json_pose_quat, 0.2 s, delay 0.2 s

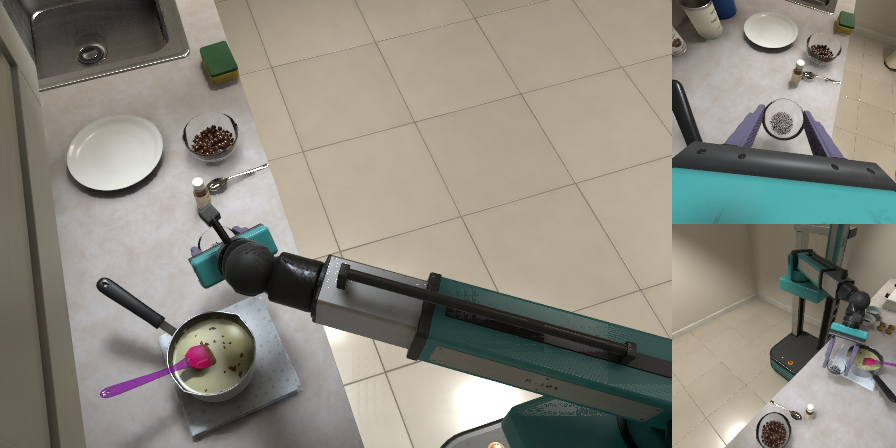R 577 572 116, 65 15 -74, 22 -98 -1, 70. Camera -50 545 1167, 49 -15 -86, -31 -95 -1
{"arm": {"position": [0.577, 0.572, 0.116], "rotation": [0.043, -0.928, -0.102, -0.355], "gripper": 0.070}}

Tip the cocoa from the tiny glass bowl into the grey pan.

{"arm": {"position": [0.481, 0.605, 0.132], "rotation": [0.027, -0.946, -0.026, -0.323], "gripper": 0.060}}
